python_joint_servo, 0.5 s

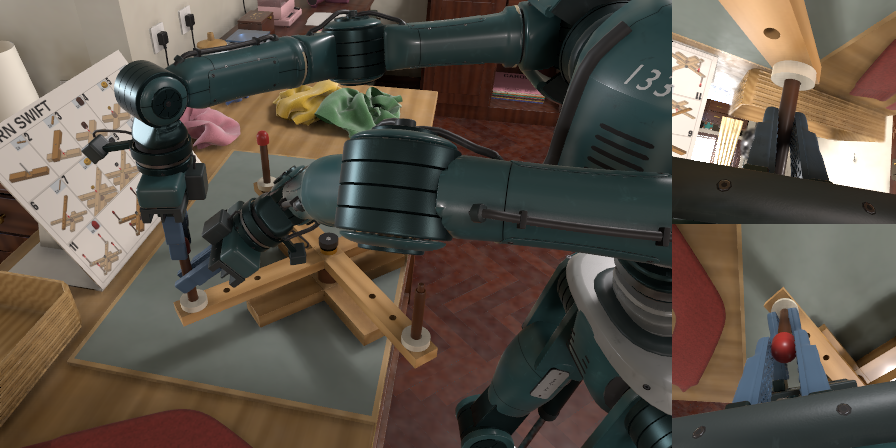R joints 84 8 -79 52 78 -93 -140, 598 -67 196, 2 1 -100, 3 -100 -1, 20. L joints 94 -8 -126 74 -135 61 -68, 598 -67 135, 78 2 -62, -3 100 0, 12. Torso joints 479. Base. Camera 412 505 645, -3 -80 -59, -100 4 0
right.servo_j([1.464, 0.146, -1.370, 0.900, 1.364, -1.628, -2.438])
right.gripper.move(0.020)
left.servo_j([1.644, -0.142, -2.199, 1.291, -2.348, 1.066, -1.196])
left.gripper.move(0.012)
torso.move(0.479)
base.move(0.000, 0.000, 0.000)

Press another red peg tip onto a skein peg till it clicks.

right.servo_j([1.455, 0.146, -1.372, 0.895, 1.359, -1.622, -2.442])
right.gripper.move(0.000)
left.servo_j([1.651, -0.140, -2.195, 1.298, -2.354, 1.073, -1.191])
left.gripper.move(0.000)
